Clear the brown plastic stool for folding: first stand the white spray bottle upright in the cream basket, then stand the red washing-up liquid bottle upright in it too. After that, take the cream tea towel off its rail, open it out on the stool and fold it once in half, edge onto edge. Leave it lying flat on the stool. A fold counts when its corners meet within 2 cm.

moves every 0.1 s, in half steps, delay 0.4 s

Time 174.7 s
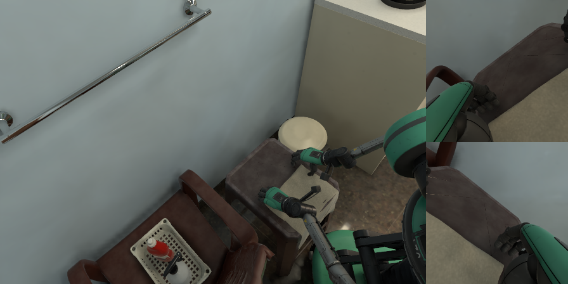C554 R561772401485599505425485564062t515509625i521586625m504586625r488586621l472588609e653674387 L529772366493599515566516426062t515491624i521415625m504414625r488414621l473412609e565697263

Ri500499500r500499500l500499500 Lt500501500
R502494501t500501500m500499500e502494504
R504484498e505486507 Le494498501
R515484484498500499500 L498504499
R531492468498500496500t500499500 Lt501501500
R543500455495500493500
R544502451495500493500
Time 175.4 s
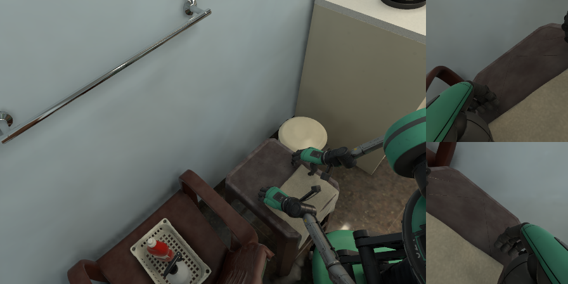C554 R561771401485599505425485564061t515509625i521585625m504585625r488586621l472587609e653673387 L529772366493599515566516426062t514491625i521415625m504414625r488414621l473412609e565697263

R547506451493500492500 Lt501501499
R546506452495498493500e521484483
R538506462495498493500
R527508473497500495500
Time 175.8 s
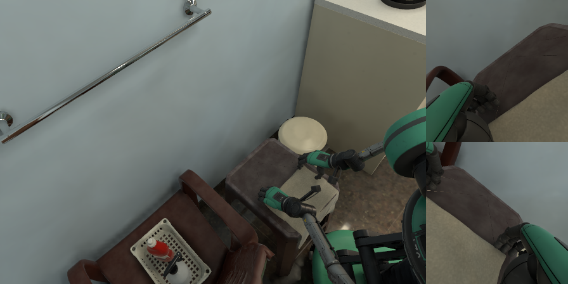C554 R569770393488599503424489565061t515509625i521585625m504585625r488585621l472587609e658669384 L529772366493599515566516426062t515492625i521415625m504414625r488414621l473412609e564696263

R514506486 Lt501502501
hold
hold
hold
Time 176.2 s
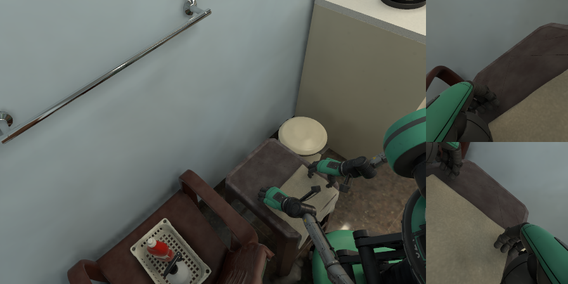C554 R576771385492600500423494564061t515509625i521585625m504585625r488585621l472587609e661667381 L529772366493599515566516426062t515492624i521415625m504414625r488414621l473412609e564697263

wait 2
R500504500
R500510500
R500514500 Lt500502500
R500512500 L501502498t500501500r500501500l500501500
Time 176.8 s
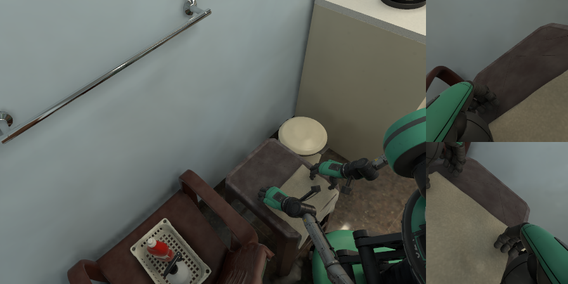C554 R578771383493600499424495564061t515509625i521585625m504585625r488585621l472587609e662667380 L529772366493599515566516426063t515492625i521415625m504414625r488414621l473412609e564697263

R501508498 L501494498t500496500i500502500m500501500r500506500l500506500
L502484497t500499500i500501500r500501500l500501500
Rt501500500 L512482484497500498500t500496500i500502500r500505500l500504500
Rt502500500 L528490468495500496500t500501500i500499500r500497500l500497500
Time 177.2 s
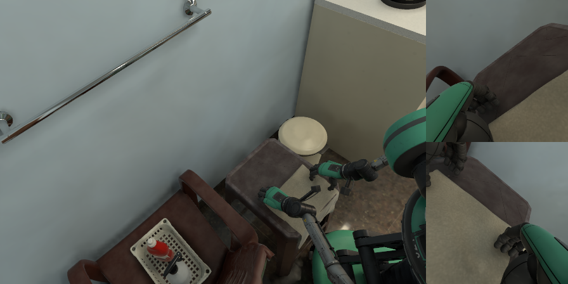C554 R577773383493600499424495564062t514508624i521585625m504585625r488585621l472587609e661668380 L529772366493599515566516426063t515492625i521415625m504414625r488414621l473412609e564697263

L538500459495500493500
L543504455493500492500i500499500
L545504454491500493500l500499500
L545506454492500494500
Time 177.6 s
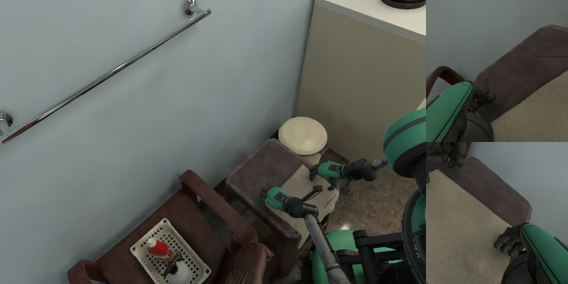C554 R577773383494600499424496564061t514509624i521585625m504585625r488585621l472587609e661668380 L532769363494599513566514426059t515489625i521416625m504415625r488418621l473416609e563699257

Rt503500501 L536508462495500493500e502508466
L526510474495500493500
L513506487
hold
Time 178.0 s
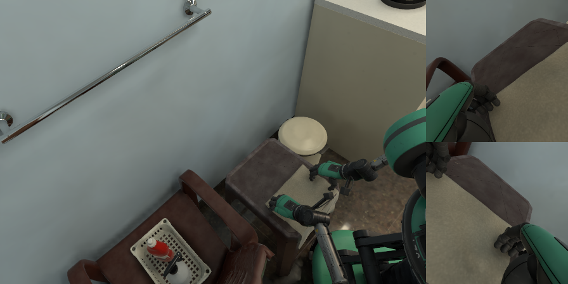C554 R577773383494600499423496564061t514509624i521585625m504585625r488585621l472587609e661668380 L540770354499600509567508426061t515491625i521415625m504415625r488415621l472413609e563702250

L500500500
Rt503499500
hold
hold
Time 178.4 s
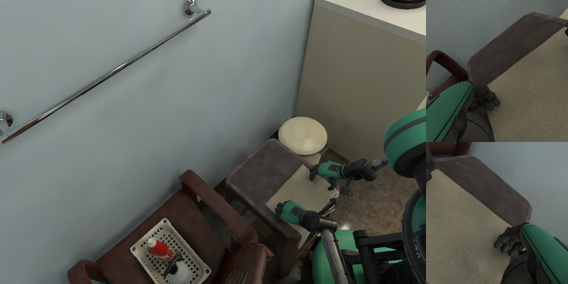C554 R577773383494600499423496564061t514509625i521585625m504585625r488585621l472587609e661668380 L544771349502600506567504426061t515491625i521415625m504415625r488415621l472413609e564703244

L499506502
L499510502
L499514502
Rt504499500 L499514502
hold
Rt504499501
hold
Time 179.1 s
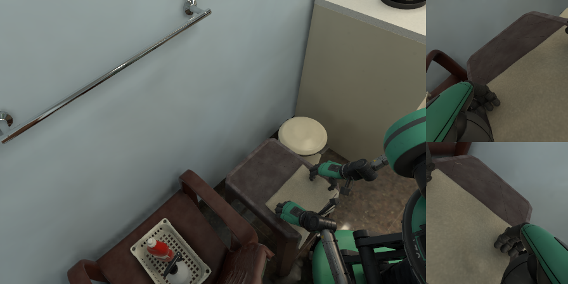C554 R577773383494600499423496564061t514509624i521585625m504585625r488585621l472587609e661668380 L544772349502600506567504426061t515491625i521415625m504415625r488415621l472413609e564703245

hold
Lt501499500
R500508500t502501500i500498500m500497500r500497500l500497500 L500508500t501497500i500503500m500503500r500503500l500502500
R499508502t501505500i500496500m500499500r500494500l500494500 L497508500t501493500m500502500r500506500l500506500
R496508505t501518498i500490499m500495499 L496508502t501481498i500509499m500505499
